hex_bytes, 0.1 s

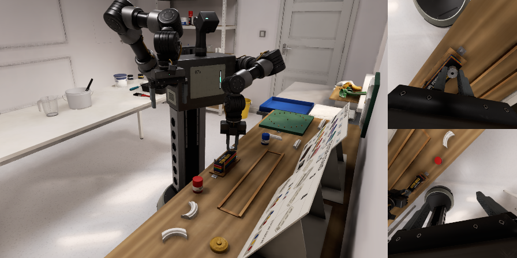R -90 288 912, 0 100 0, -89 0 -46, 110. L 172 547 1055, 0 100 0, 99 0 -11, 25. Base. Camera 622, 0 40 92, 100 0 0

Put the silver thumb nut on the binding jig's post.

8008008008008008000008097FF800800800800DD6800800800
